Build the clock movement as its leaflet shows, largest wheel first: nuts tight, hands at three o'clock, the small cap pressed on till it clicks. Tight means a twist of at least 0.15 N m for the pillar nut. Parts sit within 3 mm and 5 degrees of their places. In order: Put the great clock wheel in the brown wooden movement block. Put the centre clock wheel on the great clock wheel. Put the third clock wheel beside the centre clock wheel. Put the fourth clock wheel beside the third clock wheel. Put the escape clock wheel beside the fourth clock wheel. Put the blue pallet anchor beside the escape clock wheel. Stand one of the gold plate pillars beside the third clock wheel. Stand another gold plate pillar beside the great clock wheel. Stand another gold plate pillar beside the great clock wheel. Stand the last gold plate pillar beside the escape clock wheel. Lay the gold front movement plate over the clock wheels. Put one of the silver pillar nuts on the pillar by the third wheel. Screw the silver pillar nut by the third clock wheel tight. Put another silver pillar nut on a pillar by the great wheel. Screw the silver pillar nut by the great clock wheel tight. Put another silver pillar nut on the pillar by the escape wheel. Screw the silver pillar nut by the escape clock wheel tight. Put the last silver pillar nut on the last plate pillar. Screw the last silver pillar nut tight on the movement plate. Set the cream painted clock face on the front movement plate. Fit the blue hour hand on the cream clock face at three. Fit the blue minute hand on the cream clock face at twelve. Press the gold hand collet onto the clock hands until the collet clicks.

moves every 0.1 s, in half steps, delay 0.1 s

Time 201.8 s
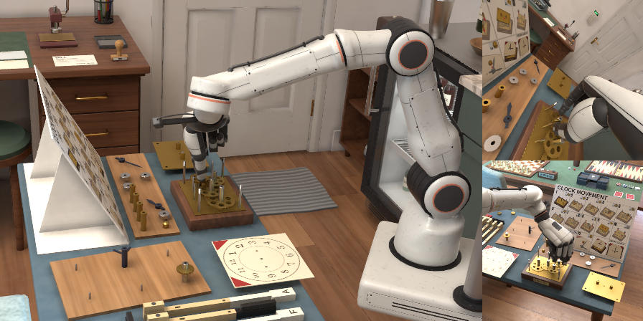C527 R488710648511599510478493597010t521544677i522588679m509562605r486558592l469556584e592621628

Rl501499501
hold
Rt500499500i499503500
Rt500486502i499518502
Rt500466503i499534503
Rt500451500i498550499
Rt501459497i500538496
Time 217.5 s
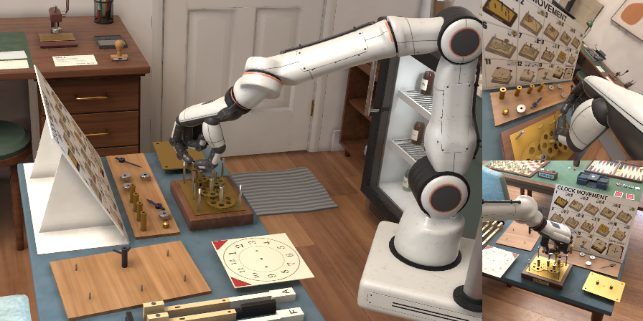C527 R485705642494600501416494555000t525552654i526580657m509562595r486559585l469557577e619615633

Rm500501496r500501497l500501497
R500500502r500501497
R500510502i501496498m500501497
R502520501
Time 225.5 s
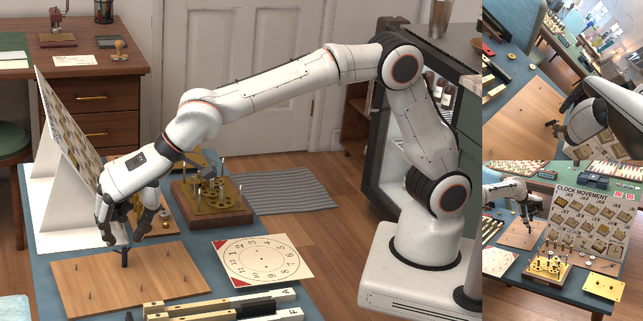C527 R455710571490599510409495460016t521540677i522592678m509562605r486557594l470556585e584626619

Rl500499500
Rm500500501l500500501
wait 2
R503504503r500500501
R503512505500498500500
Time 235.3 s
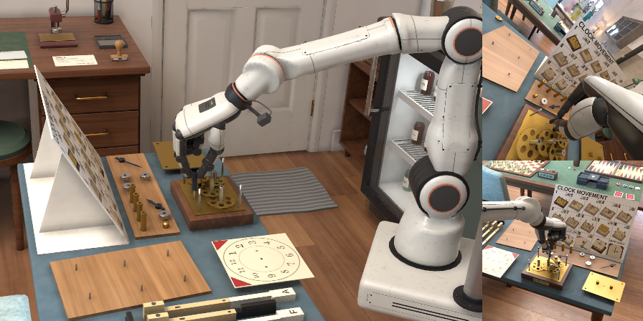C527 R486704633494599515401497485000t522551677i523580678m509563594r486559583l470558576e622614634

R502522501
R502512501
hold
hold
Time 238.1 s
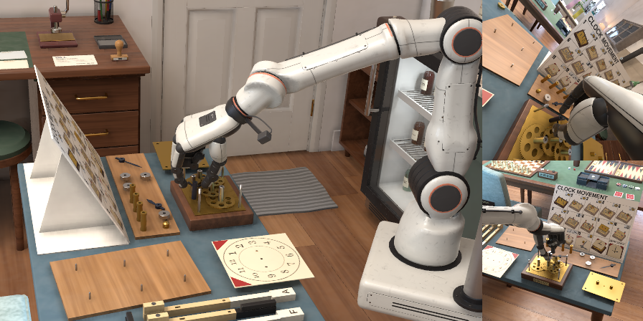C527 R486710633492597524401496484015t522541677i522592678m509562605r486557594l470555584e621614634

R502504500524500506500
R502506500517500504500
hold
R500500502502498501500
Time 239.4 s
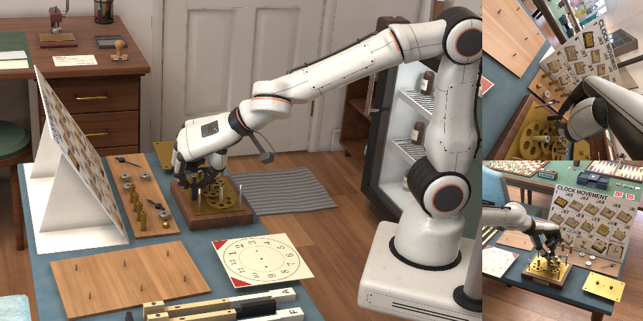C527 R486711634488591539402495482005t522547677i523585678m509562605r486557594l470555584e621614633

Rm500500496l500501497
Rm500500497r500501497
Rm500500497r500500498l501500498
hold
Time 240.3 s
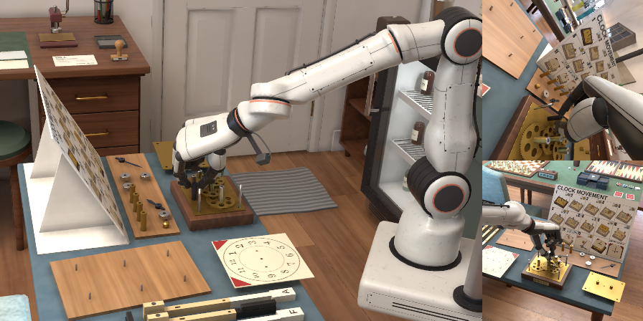C527 R486711634491591539401495490003t522549676i523583678m509562600r486557589l470556580e620615633

hold
R500498502500504500500
hold
hold
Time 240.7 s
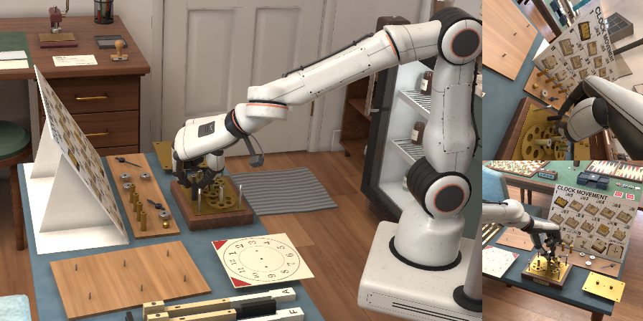C527 R486711634494591540400495497002t522549676i523583678m509562600r486557589l470556580e618615632

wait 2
Rt500501500
Rt499500500
Rt500499500i500501500
Rt500498500i500502500
Rt500497500i499503500
Rt500496500i499504500
R502500501t500495500i499507500m500500502r500500502l500500502
Rm500500503r500500503
Rm500500503l500500503
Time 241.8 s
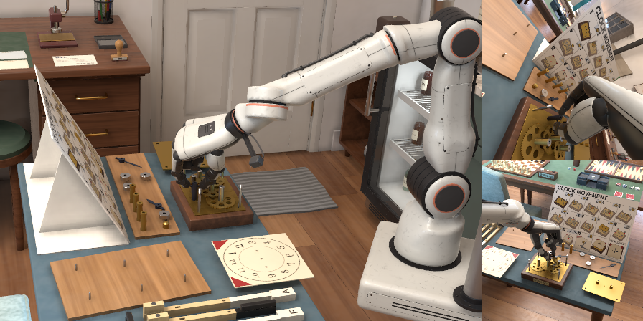C527 R486711634494591540400495497009t522544676i522587677m509562600r486557589l470556581e617615632

Rm500500503r500500503
Rl500499502
hold
Rm500500501
Rl501500500
hold
R502494501
R502488501
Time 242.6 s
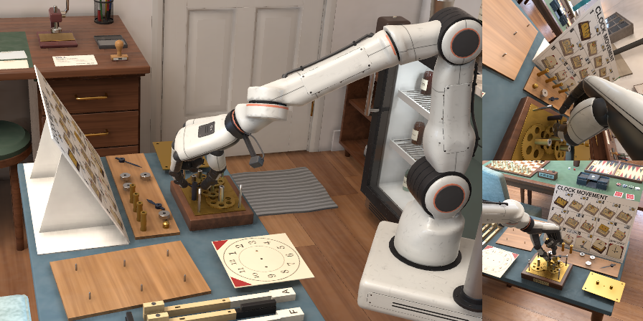C527 R486711634494591540400495497013t522542676i522591678m509562605r486557594l470555584e617615632

R500480502
R500470502
R490464500496500501500
R470462497490498500500
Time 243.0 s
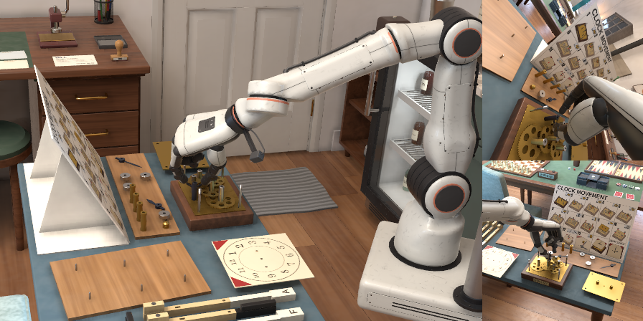C527 R486708634494591540400495497013t522542676i522591678m509562605r486557594l470555584e619615633

R447470493481498499500
R425480490473498499500
R411492489469498500500
R407504490467498500500
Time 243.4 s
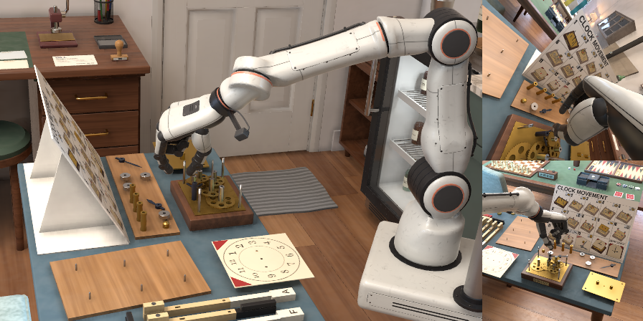C527 R475701631495596528400496496013t522542676i522591678m509562605r486557594l470555584e611616632

R416516492467498502500
R428528493472500503500
R451532496478500503500
R477528500486500503500
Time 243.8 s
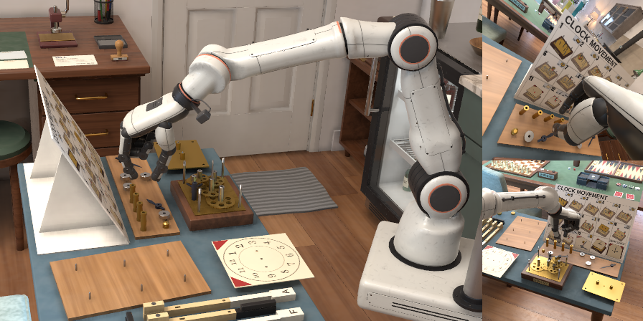C527 R456705628496600506400497496013t522542676i522591678m509562605r486557594l470555584e593620633

R494516501
R500506502497500503500
hold
hold
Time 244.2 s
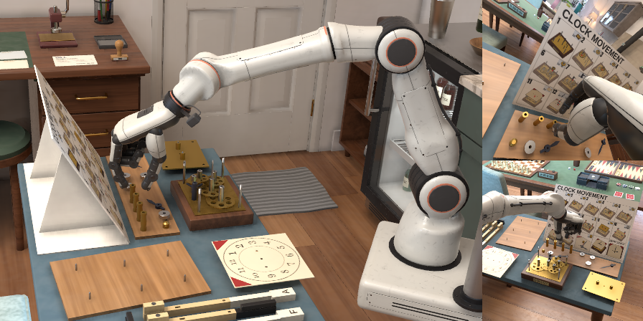C527 R453710627496600500400496496013t522542676i522591678m509562605r486557594l470555584e589622634

hold
R504508501
R505518503
R505524503
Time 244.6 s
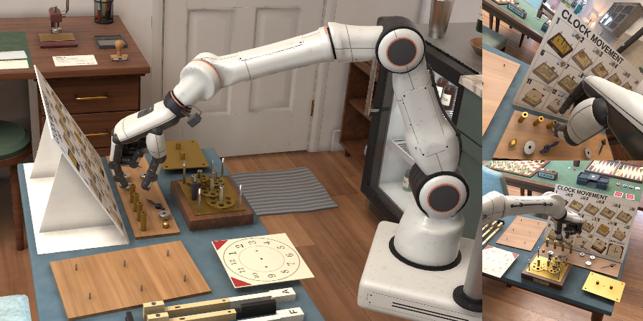C527 R453710628495600500400495496013t522542676i522591678m509562605r486557594l470555584e589622634

R502524501
R502520500
R502516501
R504508501
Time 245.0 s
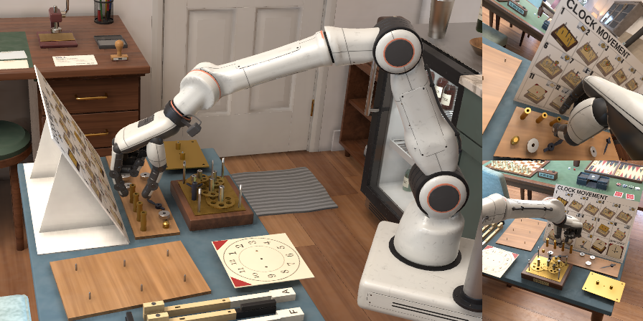C527 R453716628495600500400495496013t522542676i522591678m509562605r486557594l470555584e588623634

hold
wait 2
Rt500502500i500499500
Rt500504500i500497500
hold
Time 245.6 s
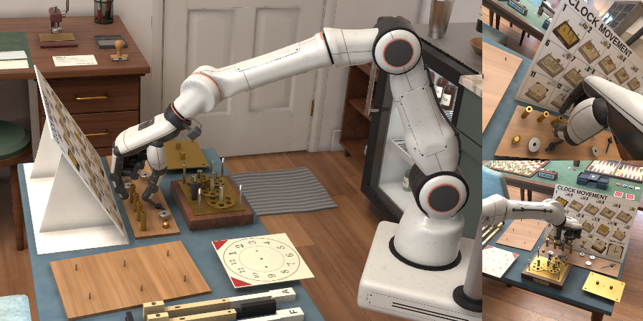C527 R453717628495600500400495496013t522542676i522591678m509562605r486557594l470555584e588623634

Rt500504500i500497500
Rt499504500i500497500
Ri500497500
Rt499504500i500496500
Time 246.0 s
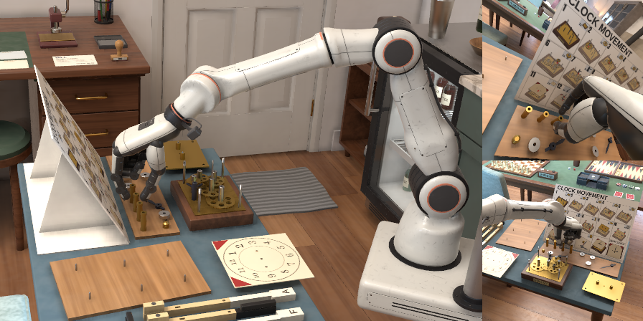C527 R453717628495600500400495496006t522547676i522588678m509562605r486557594l470555584e588623634

Rt500504500i500496500
Rt500504500i500496500
Rt500501500i500496500
Rt500502499i500499499
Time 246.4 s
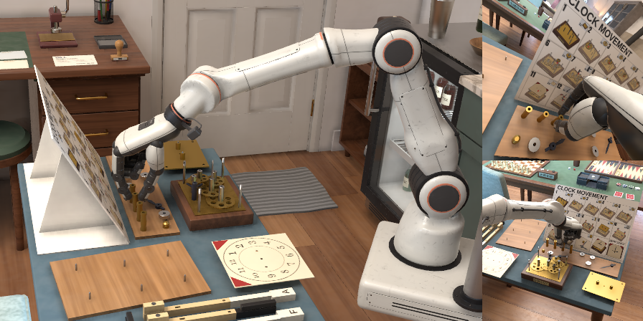C527 R453717628495600500400495496001t521551677i522584678m509562605r486557594l470555584e588623634

Rt501506498i501495498m500500498r500500498l500500498
Rt501511497i501492497m500499495r500500496l501500496
Rt501511497i501491497r500500496l501501496
Rm500500495r500500496l501501496
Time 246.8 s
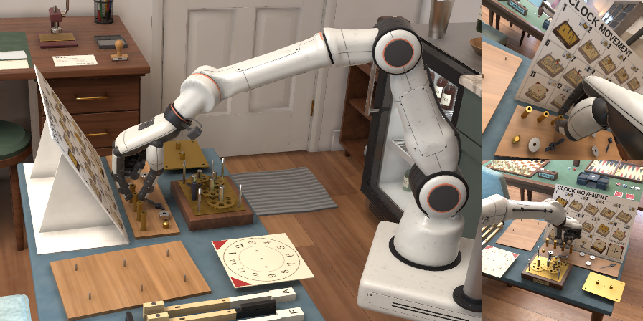C527 R453717628495600500400495496000t521552676i523582677m509562603r486557592l470555583e588623634

R500494502m500500495r500500496l501501496
R500488502r500500496
R502484501m500500496r500501496l500501497
R504480499t502510497m500500496r500501496l500501497
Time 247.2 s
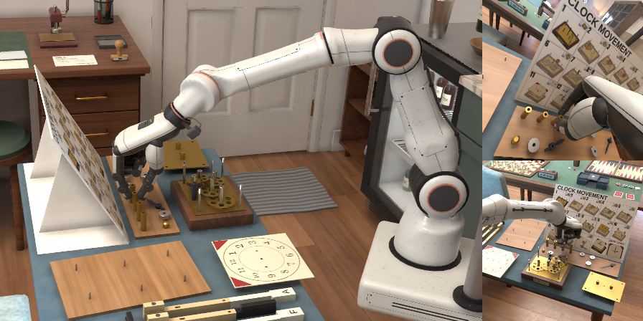C527 R453716628495600500400495496000t521552676i523582677m509562597r486557587l470557578e588623634

R502476500
R502474501m500500496r499501496l500501497
R502482501
R502492501m500501496r499502498l500501498
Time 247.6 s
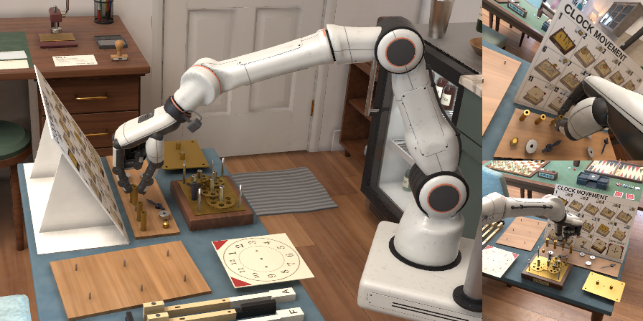C527 R453713628495600500400495496000t521553676i523582677m509562594r486558583l470558575e589622634

hold
Rm500502498r500502499l500501499
R502496501
R502488501
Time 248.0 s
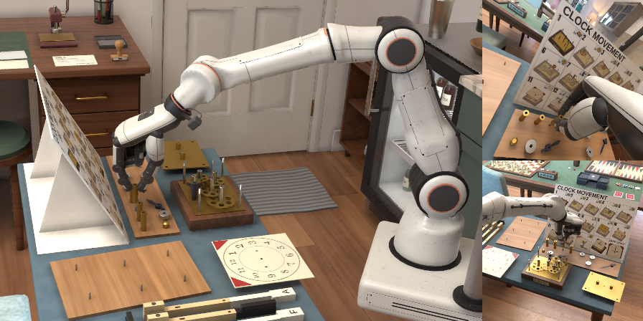C527 R453711628495600500400495496000t521553676i523582677m510564589r486560580l469559572e589622634

R507476504
R519456512
R534444522
R554440534
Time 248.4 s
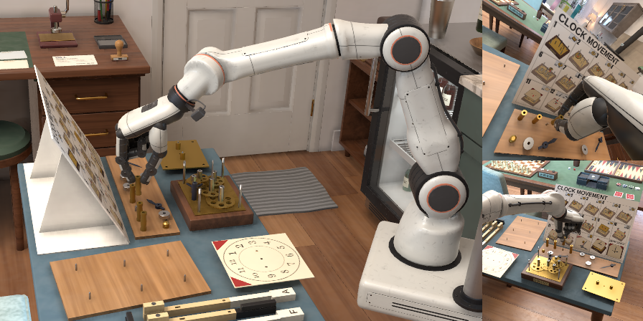C527 R454707629495600500400495496000t521553676i523582677m510564589r486560580l469560572e592621635

R568450543
R578462549
R583470551
R586476555
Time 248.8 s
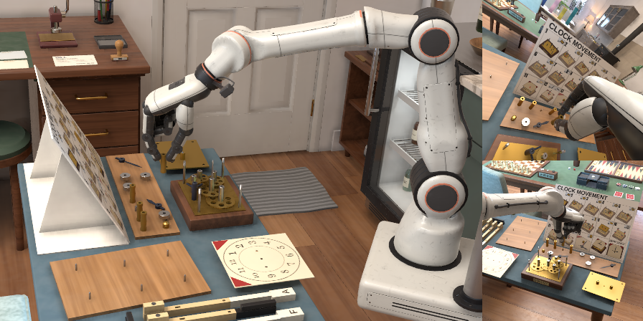C527 R470695639494600500400494496000t521553676i523582677m510564589r486560580l469560572e606616636

R584484555
R584490555
R583494553
R578498549
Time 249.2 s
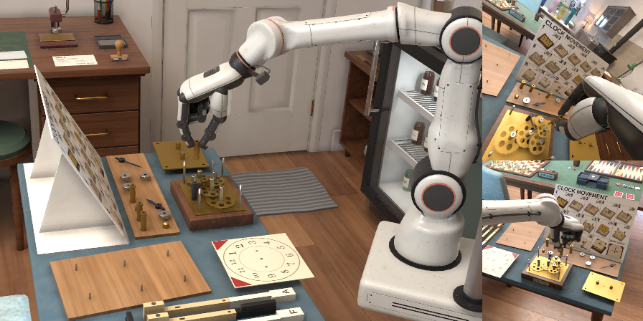C527 R488692650494600499400494496000t521553676i523582677m510564589r486560580l469560572e623614634

R568502543
R549508531
R527508518
R512506507
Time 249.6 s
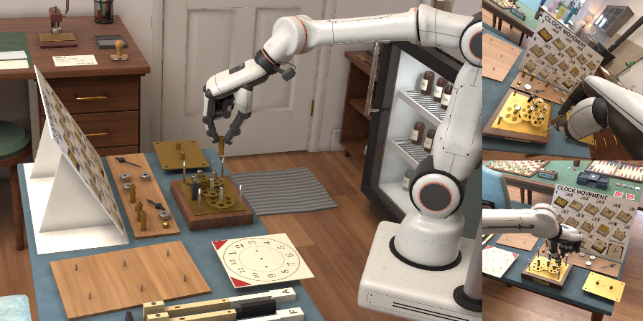C527 R501693658494600499400494496000t521553676i523582677m510564589r486560580l469560572e633615631

hold
hold
hold
hold
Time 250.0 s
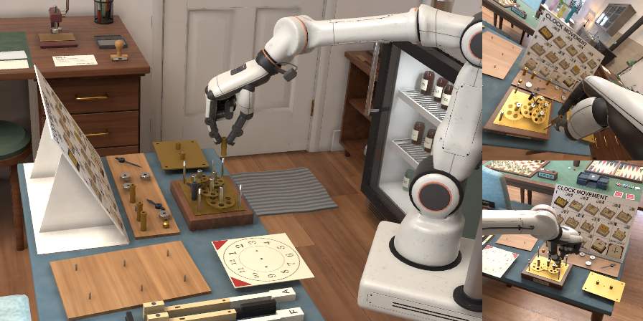C527 R502693659495600500400495496000t521553676i523582677m510564589r486560580l469560572e634615631

hold
R500500502
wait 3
R502502501500500502500
R505504503501500504500
R505506503
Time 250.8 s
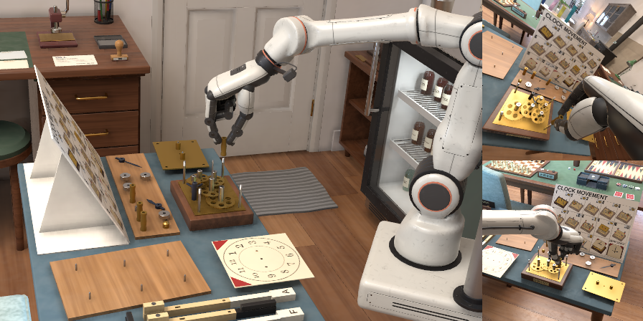C527 R501694659495600500400495496000t521553676i523582677m510564589r486560580l469560572e634615631

R503508503
R500508502
R500506500
hold
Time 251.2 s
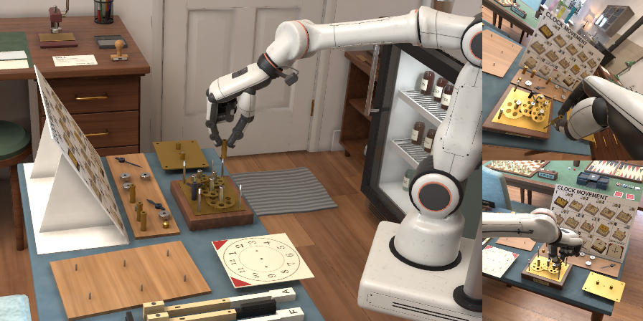C527 R502695660494600500400494496000t521553676i523582677m510564589r486560580l469560572e634615630

hold
hold
R502502500
R502504500
hold
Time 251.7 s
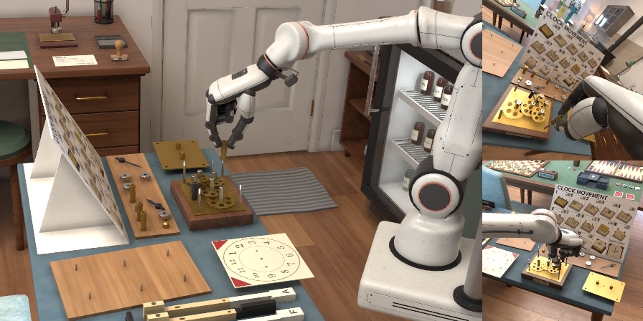C527 R502696660494600500400494496000t521553676i523582677m510564589r486560580l469560572e634615630

R500500502
hold
hold
R502510500
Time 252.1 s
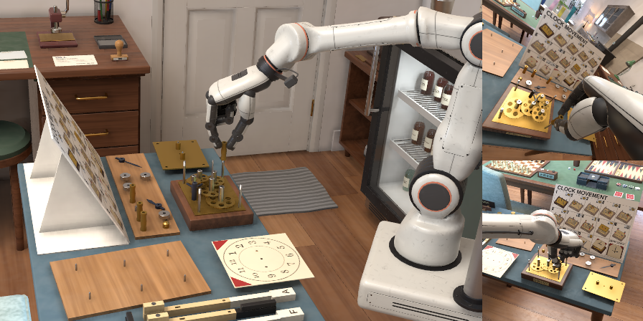C527 R502697660494600500400494496000t521553676i523582677m510564589r486560580l469560572e634615631

R502522500
R502532501
R502536501
R500540502
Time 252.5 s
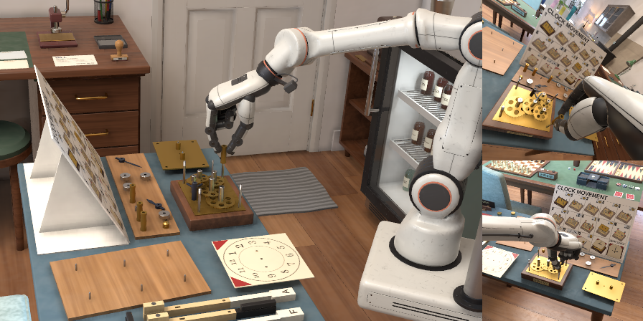C527 R502699660493600500400493496000t521553676i523582677m510564589r486560580l469560572e633615631

R500538500
R502530500
R502522500
R500510500
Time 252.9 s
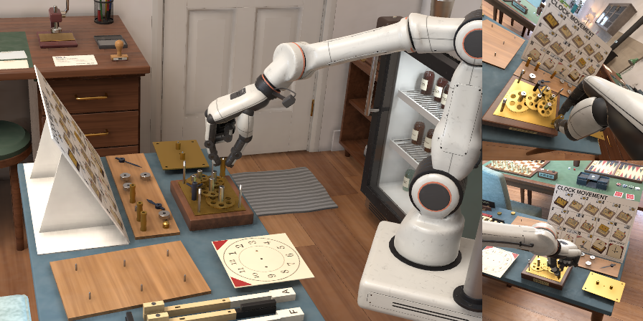C527 R502709660494600500400494496000t521553676i523582677m510564589r486560580l469560572e631615632

hold
hold
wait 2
Rt501505499i501496499
Rt501500500i500499500
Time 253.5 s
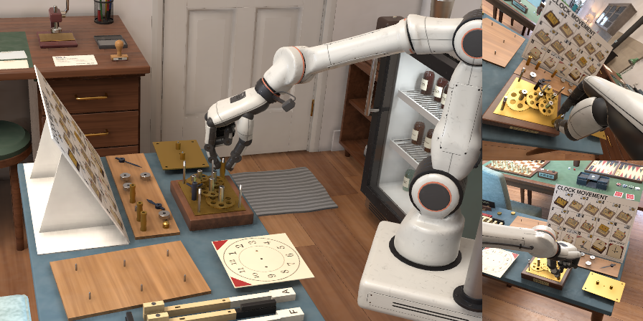C527 R502710660494600500400494496000t521553676i523582677m510564589r486560580l469560572e630615632

Rt500499500i500501500
Rt500499500i500502500
Rt500498500i500502500
R502500501t500498500i499503500
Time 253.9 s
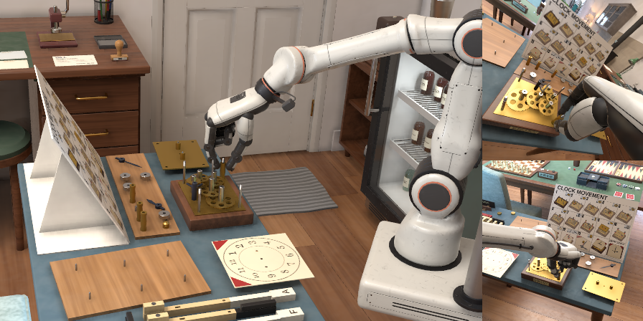C527 R502710660494600500400494496002t521551677i523584678m510565589r486560580l469560572e630615632

Rt500497500
Rt500496500m500498504r500499502l501498503
Ri500501500m500499505r500496505l500498505
Rt500497500i500501500m499498511r500498509l501497508
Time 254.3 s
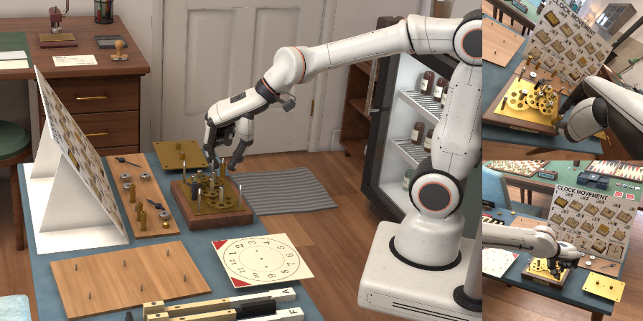C527 R502711660494600500400494496007t521547677i522587678m510563591r486560581l469558573e630615632

Ri500501500m499500507r500499506l501498507
Rm499500504r500500503l501500504
Rm500500503r500500503l501500502
Rm500500503l500500503
Rm500500503r500500503l501499503
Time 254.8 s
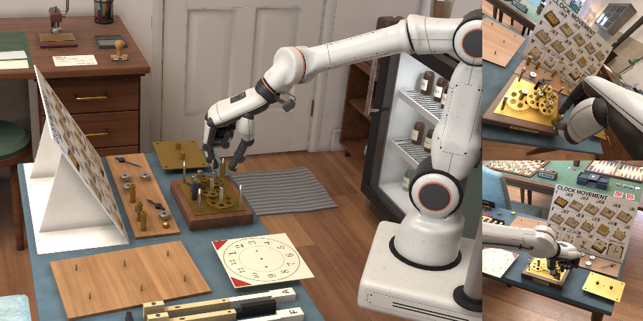C527 R502711660494600500400494496009t521545676i522588678m509562599r486557589l469556581e630615632

R500494500t500497500i499503500m500500503r500500503l500500502
R500484500m500500503r500500503l501500501
R502468500m500500503
R502454500
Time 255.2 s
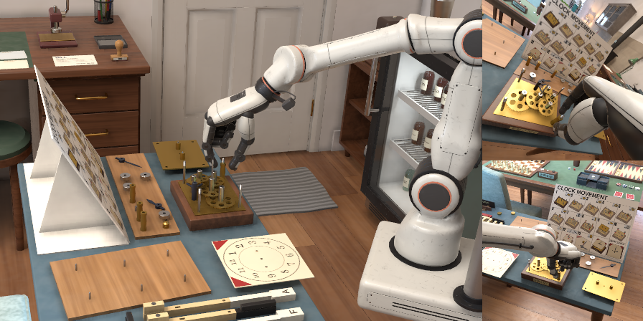C527 R502709660494600500400494496012t521543676i522590678m509562603r486557593l470556584e631615632

R489450497
R468456487
R442468475
R421480466
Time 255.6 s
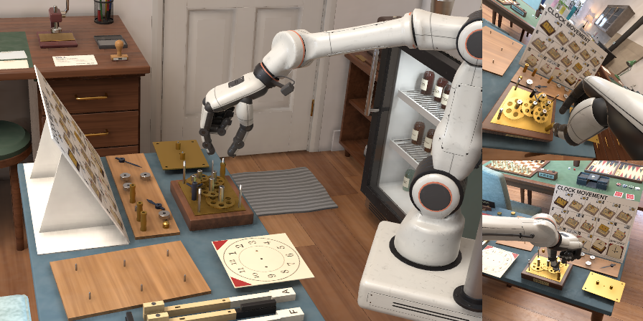C527 R500701659493600500400493496013t521542676i521591678m509562605r486557594l470556584e631615632

R410490463
R408496461500500500500
R408502461
R408508461
